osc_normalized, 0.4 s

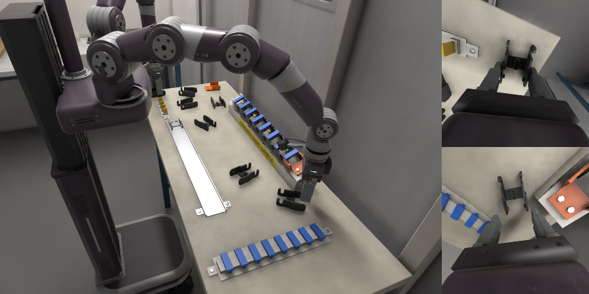R 509 -472 72, 0 0 -100, 59 81 0, 65. L 243 443 26, 0 0 -100, -16 99 0, 57. Base. Camera 50 -938 658, 30 75 -59, 93 -36 2

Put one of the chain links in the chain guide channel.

[0.000, 0.000, 0.000, 0.000, 0.000, 0.000, -0.38, 0.002, -0.008, 0.075, 0.000, 0.000, 0.000, 0.05, 0.000, 0.000, 0.000]
